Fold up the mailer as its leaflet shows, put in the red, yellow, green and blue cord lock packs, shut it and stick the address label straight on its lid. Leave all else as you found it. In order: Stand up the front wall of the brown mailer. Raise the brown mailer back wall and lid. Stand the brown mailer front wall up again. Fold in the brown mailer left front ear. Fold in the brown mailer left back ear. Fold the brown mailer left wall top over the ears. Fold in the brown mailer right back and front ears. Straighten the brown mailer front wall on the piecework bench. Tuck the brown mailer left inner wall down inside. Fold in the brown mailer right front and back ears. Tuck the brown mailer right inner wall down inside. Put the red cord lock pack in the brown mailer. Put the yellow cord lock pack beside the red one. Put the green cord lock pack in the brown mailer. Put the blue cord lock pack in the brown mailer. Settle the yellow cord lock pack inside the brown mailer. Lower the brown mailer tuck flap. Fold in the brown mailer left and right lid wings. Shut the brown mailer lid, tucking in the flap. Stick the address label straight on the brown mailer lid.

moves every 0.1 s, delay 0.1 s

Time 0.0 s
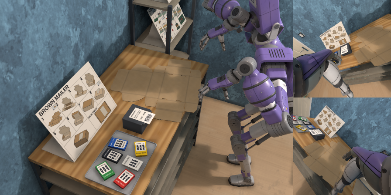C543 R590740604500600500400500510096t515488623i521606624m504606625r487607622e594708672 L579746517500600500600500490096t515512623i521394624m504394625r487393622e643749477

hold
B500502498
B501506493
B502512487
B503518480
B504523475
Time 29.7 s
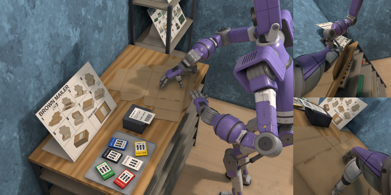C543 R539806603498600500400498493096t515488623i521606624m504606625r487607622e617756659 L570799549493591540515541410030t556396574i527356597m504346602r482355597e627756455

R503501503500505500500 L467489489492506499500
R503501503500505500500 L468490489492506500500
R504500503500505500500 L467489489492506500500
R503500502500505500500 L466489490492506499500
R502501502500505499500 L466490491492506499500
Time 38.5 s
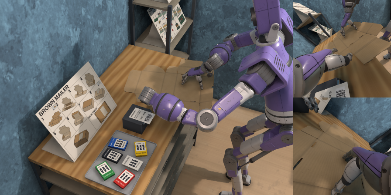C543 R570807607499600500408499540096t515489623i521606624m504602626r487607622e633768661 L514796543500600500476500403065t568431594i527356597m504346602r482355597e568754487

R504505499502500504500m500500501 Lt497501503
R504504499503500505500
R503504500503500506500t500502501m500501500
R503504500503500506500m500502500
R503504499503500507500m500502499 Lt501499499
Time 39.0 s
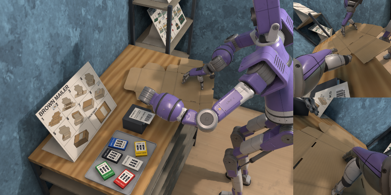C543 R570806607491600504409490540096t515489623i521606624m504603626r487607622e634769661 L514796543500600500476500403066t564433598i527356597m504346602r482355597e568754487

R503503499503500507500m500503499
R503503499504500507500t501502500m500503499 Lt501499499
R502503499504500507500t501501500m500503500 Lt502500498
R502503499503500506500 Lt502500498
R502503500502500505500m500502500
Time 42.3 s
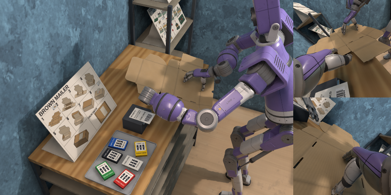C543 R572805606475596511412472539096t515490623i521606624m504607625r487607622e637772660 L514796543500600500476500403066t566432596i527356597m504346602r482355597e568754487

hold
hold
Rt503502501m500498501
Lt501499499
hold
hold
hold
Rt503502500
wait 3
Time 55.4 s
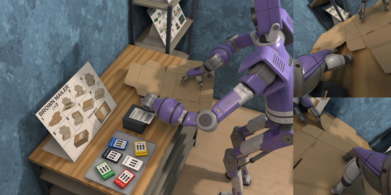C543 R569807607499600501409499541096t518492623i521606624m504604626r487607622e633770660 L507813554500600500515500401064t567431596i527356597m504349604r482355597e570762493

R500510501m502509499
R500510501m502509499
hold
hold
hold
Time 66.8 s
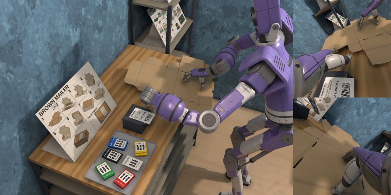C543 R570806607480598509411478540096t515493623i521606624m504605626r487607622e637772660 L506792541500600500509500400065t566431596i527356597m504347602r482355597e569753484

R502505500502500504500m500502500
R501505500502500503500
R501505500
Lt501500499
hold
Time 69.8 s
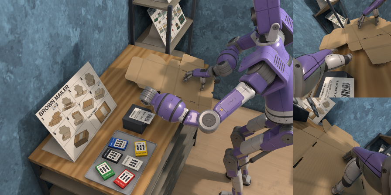C543 R571805607475596511412472539096t516493623i521606624m504606625r487607622e638773660 L506792541500600500509500400065t567431596i527356597m504347602r482355597e569753484

hold
hold
Rt502499499
hold
Rt503500500
Lt501500499
hold
Rt503500500
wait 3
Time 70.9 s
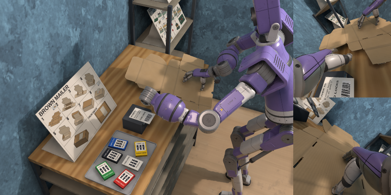C543 R571805607475596511412472539096t516493623i521606624m504606625r487607622e638773660 L506792541500600500509500400064t567431595i527356597m504347602r482355597e569753484

Rm500498501
hold
Lt499500501
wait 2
L500506503
L499512507
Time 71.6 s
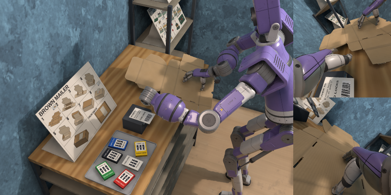C543 R571805607475596511412472539096t516493623i521606624m504606626r487607622e638773660 L506792541500600500509500400065t566431596i527356597m504347602r482355597e569753484

L499514508
Rm500498500 L499513507
L499512508
L498512509t501500499
L497512510500501500500
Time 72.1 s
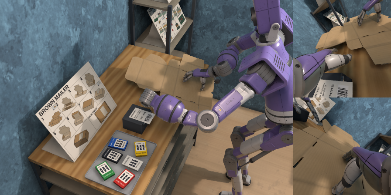C543 R571805607475596511412472539096t516493623i521606624m504606625r487607622e638773660 L506799546500600500509500400065t566431596i527356597m504347602r482355597e569756487

L498512512
L498511513500502500500
L499511514
L499510513500502500500
L499510512
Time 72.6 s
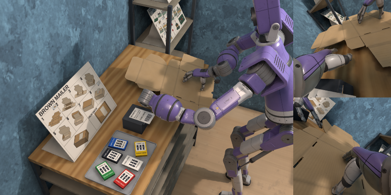C543 R571805607475596511412472539096t516493623i521606624m504606625r487607622e638773660 L505805552501600500507500400064t567431595i527356597m504347602r482355597e568759493

L499510513500501501500
L499509513500501501500t499500501
L499506513500501500500
Rm500499501 L500505513500501500500
L501504513500501500500
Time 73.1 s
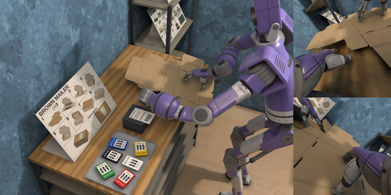C543 R571805607475596511412472539096t516493623i521606624m504606625r487607622e638773660 L505810559500600500504500400065t566431596i527356597m504347602r482355597e566760499

L501503513
Rm500499500 L500502512
L500502513500501500500
L500502513
Rm500499500 L500503513t501500499
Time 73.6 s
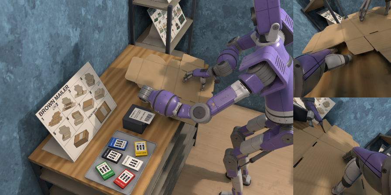C543 R571805607475596511412472539096t516493623i521606624m504606625r487607622e638773660 L505811567500600500503500400065t566431596i527356597m504347602r482355597e565761504

L500503513
L500502512
hold
L500500502
hold
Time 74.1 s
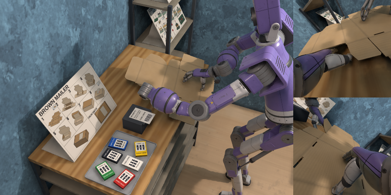C543 R571805607474596511412472539096t516493623i521606624m504606625r487607622e638773660 L505812572500600500503500400064t567431595i527356597m504347602r482355597e564762509

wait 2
Lt499500501
hold
R499506500
R499508501500500500500
R499510501500500499500
R498511501499500498500 L499501500
R498511501499500497500
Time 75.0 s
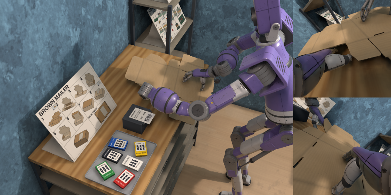C543 R571806607475596511412473539096t516492622i521606624m504606625r487607622e638773660 L506812572500600500503500400065t566431596i527356597m504347602r482355597e564762509

R498511502499500496500m501500501
R498511502499500496500 Lt501500499
R498511502499500496500
R498511501499501496500 Lt501501498
R498512501499501496500 Lt502502498
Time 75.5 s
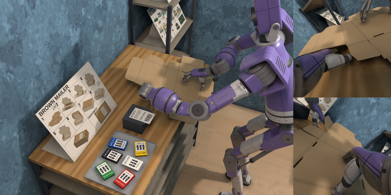C543 R570806607482598507410481539096t516492622i521606624m503605625r487607622e637772660 L505813572500600500503500400064t566431595i527357597m504347602r482355597e564762509

R498512502498500496500m501501501 Lt502503498
R499511502498500496500m501502500 Lt502504499
R499511501499500496500 Lt503503500
R499512501499500495500m501503500 Lt503500500
R499512501498500495500
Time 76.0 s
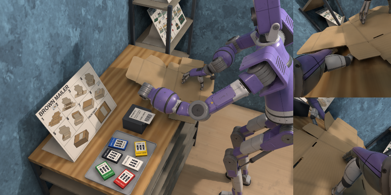C543 R570807607489599504409489540096t516491622i521606624m504605625r487607622e636771660 L505813572500600500503500400067t568434593i527357598m504347602r482355597e564762509

R499511501498500496500
R499512501498500496500
R499512501498500495500m502504501
R499512501498500495500t503502501
R499512501498500495500
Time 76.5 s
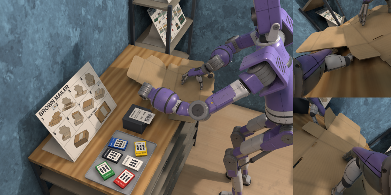C543 R569807607497600501409497541096t516491622i521606624m504605625r487607622e635771660 L505813572500600500503500400066t570433593i527357598m504347602r482355597e564762509

R499512501498500495500m501505501
Rm501506501
Rm502507501
Rm502508501
hold
R501512500m502509500
Rm502510500
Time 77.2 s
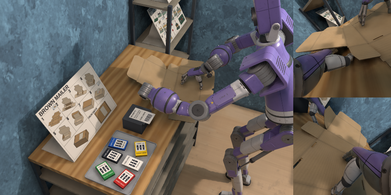C543 R569807608498600501409498541096t517491623i521606624m504603625r487607622e634771660 L506812572500600500503500400066t570433594i527357598m504347602r482355597e564762509

R500512501498499495500
Rm501510500
Rt501501500m501511500
hold
hold
Rm502512499
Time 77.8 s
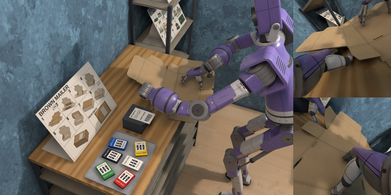C543 R569807607498600501409498541096t517492623i521606624m504604626r487607622e634771660 L506812572500600500503500400066t570433594i527357598m504347602r482355597e564762509

hold
Rm502513499
R500512501
Rm501506499
Rt501502501m500502500
Rm500500501
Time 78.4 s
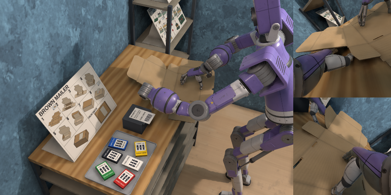C543 R569807607500600500409500541096t517491623i521606624m505614624r487607622e634771659 L505813572500600500502500400066t570433594i527357598m504347602r482355597e564762509

Rm500499501
R501512501m500497501
Rm500496501
Rt501502500m500495502
Rt501502500m500493502
Rt501501500m500492503
Rm500491503
Rm500490503
Rm500489503
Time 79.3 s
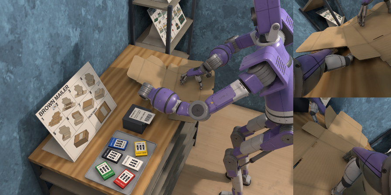C543 R568808607499600500409500540096t516490622i521606624m504613624r487607622e634770659 L505813572500600500503500400066t570433593i527357598m504347602r482355597e564762509

R503513501m500487503
Rm500486503
Rm500485504
Rt500503500m500484504
Rm500483504
Rm500482504
Rm500481504
Rm500481504
Rm500480504 L499498502500502500500
Rm500479504 L498495504500503500500
R504513500m500478504 L498492504500504500500
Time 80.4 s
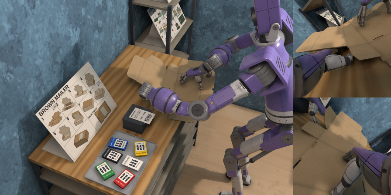C543 R568808608499600500408499540096t516490622i521606624m504611624r487607622e634770660 L505813572500600500502500400066t570433593i527357598m504347602r482355597e564762509

L499490504500504500500t502495496
Rm500478503 L500489503500504500500t502495497
Rt499502501m500477503 L501488503500504500500t502495496
L502486502500504500500t502496496
Rm500476503 L503485502500504500500t499500500
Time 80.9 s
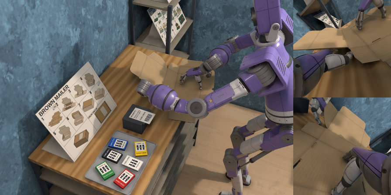C543 R568807608498600501409498540096t516490622i521606624m504609625r487607622e634770660 L505808573500600500494500400061t572428590i527358599m504347602r482355597e562759511

L500502500500500500500t498502503
Rm500476502
L499504501
Rt499503500m500475502
Lt500501500
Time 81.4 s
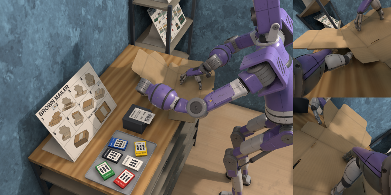C543 R567807608498600501409498540096t516489622i521606624m504608625r487607622e634770660 L505807573500600500493500400062t571429591i526357598m504347602r482355597e562759511

Rm500475502
Rm500475502
hold
Rm500475502
hold
Rm500475503
hold
Rm500474503
Rt499501500
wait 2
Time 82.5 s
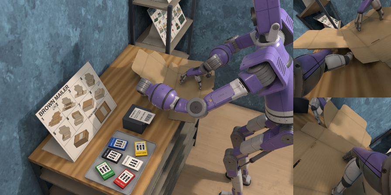C543 R567807608497600501409497540096t516491622i521606624m504607625r487607622e634770660 L505807573500600500493500400063t571430591i526357598m504347602r482355597e562759511

hold
hold
Rm500474502
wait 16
Rm500473501
hold
hold
hold
hold
Rm500475502
Rm501476502
hold
hold
Rm500477503
hold
hold
Rt499501500m500478502
hold
hold
hold
Rm500479503
hold
hold
Rm501480502
hold
hold
L501496502
Rm500481502 L502492503500502500500
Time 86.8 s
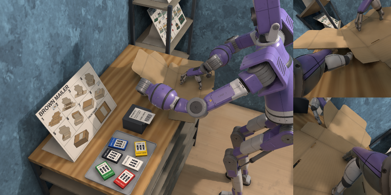C543 R568807608497600501409497541096t515491622i521606624m504605626r487607622e634771660 L505807573500600500493500400063t571430591i526357598m504347602r482355597e562759511

L503489503500503500500
L503489502500504500500
Rm500482502 L500501500500500500500
L498505500
hold
